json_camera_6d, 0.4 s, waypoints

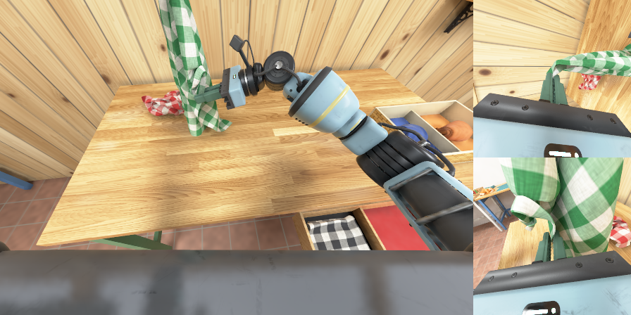R -99 -164 427, -95 17 26, 1 -82 57, 7. L -151 -361 198, 0 -42 91, 0 91 42, 2. Base. Head 0 55. Camera 1248, 0 -57 -82
{"right": {"position": [-0.099, -0.164, 0.427], "rotation": [-0.314, -0.547, -0.776, 0.009, -0.819, 0.574], "gripper": 0.007}, "left": {"position": [-0.151, -0.361, 0.198], "rotation": [1.000, 0.002, -0.003, -0.001, 0.907, 0.421], "gripper": 0.002}, "base": [0.000, 0.000, 0.000], "head": [0.001, 0.960]}

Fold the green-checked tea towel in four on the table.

{"right": {"position": [-0.099, -0.166, 0.428], "rotation": [-0.314, -0.546, -0.777, 0.009, -0.820, 0.573], "gripper": 0.002}, "left": {"position": [-0.151, -0.361, 0.198], "rotation": [1.000, 0.002, -0.003, 0.000, 0.906, 0.423], "gripper": 0.000}, "base": [0.000, 0.000, 0.000], "head": [0.001, 0.960]}
